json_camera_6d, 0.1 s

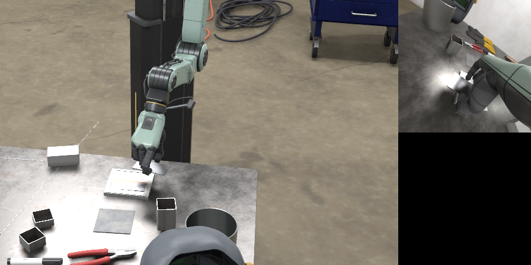R -138 105 1951, -3 86 51, -32 47 -82, 27, tips 23 24 129, 23 87 131, 8 54 76, -14 51 67. Camera 1164, 4 -85 -52
{"arm": {"position": [-0.138, 0.105, 1.951], "rotation": [0.946, 0.191, -0.262, -0.322, 0.473, -0.820], "gripper": 0.027, "thumb": [0.023, 0.024, 0.129], "index": [0.023, 0.087, 0.131], "middle": [0.008, 0.054, 0.076], "ring": [-0.014, 0.051, 0.067]}}

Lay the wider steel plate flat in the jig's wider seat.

{"arm": {"position": [-0.174, 0.107, 1.955], "rotation": [0.983, 0.117, -0.139, -0.179, 0.498, -0.849], "gripper": 0.012, "thumb": [0.023, 0.030, 0.128], "index": [0.023, 0.081, 0.129], "middle": [0.008, 0.053, 0.077], "ring": [-0.014, 0.051, 0.067]}}
